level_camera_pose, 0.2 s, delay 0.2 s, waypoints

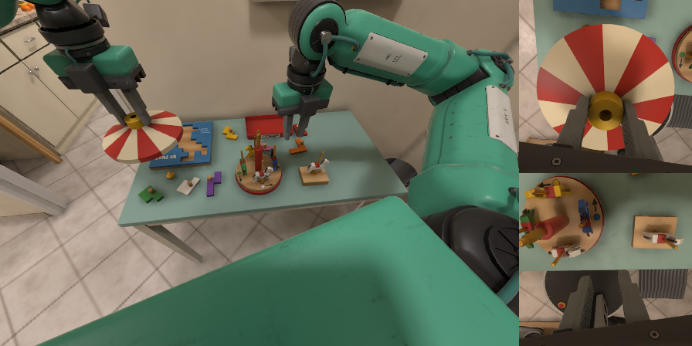R 87 290 340, 0 100 0, 96 -1 28, 28. L -259 221 303, 0 100 0, 100 0 3, 34. Camera 517, 0 80 59, 100 0 0
R522573335500600500596499528028 L435555326500600500600500503034

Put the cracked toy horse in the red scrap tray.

R507575331500600500596500528028 L436555326500600500600500503024
